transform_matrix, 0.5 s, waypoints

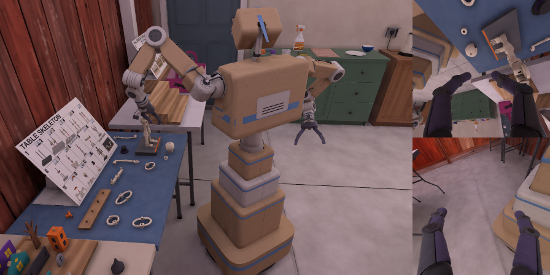R -113 -325 54, -65 56 -51, 74 62 -26, 126, tips 0 -74 146, 0 74 147. L 282 429 213, 22 -37 -90, 86 51 0, 38, tips 0 27 146, 0 -27 147. Base. Camera -928 819 881, 74 -43 -53, -51 -86 -1
right matrix: -0.170 0.740 -0.650 -0.113 0.546 0.620 0.563 -0.325 0.820 -0.260 -0.510 0.054; gripper: 0.126; thumb: 0.000 -0.074 0.146; index: 0.000 0.074 0.147
left matrix: -0.456 0.862 0.220 0.282 0.779 0.506 -0.369 0.429 -0.430 0.003 -0.903 0.213; gripper: 0.038; thumb: 0.000 0.027 0.146; index: 0.000 -0.027 0.147
base: 0.000 0.000 0.000

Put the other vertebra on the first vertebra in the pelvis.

right matrix: -0.170 0.740 -0.651 -0.113 0.545 0.620 0.564 -0.325 0.821 -0.259 -0.509 0.054
left matrix: 0.068 0.997 -0.033 0.231 0.905 -0.076 -0.418 0.409 -0.420 -0.001 -0.908 0.088; gripper: 0.037; thumb: 0.000 0.028 0.146
base: 0.000 0.000 0.001
